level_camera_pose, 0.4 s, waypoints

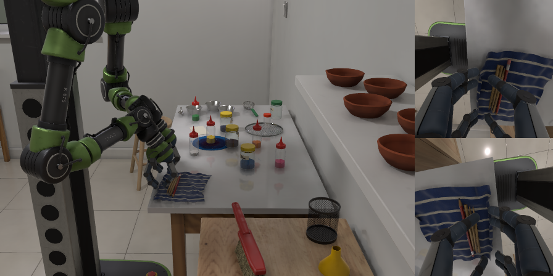R -166 689 1311, -3 100 0, -99 -3 11, 15, tips 0 -16 144, 12 16 146, -12 17 146. L -161 684 1423, 0 100 0, 100 0 -9, 16, tips 0 16 145, 12 -17 146, -12 -17 146. Base. Camera 728, 0 37 93, 100 1 0
R459672578497600500401497511015t500500500i500500500m500500500 L460671606500600500600500491016t500500500i500500500m500500500 B500500500

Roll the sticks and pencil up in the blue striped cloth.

R456674576500600500401500511011t500501501i500499500m500498501 L458673604500600500599500489017t500502500i500500501m500500501
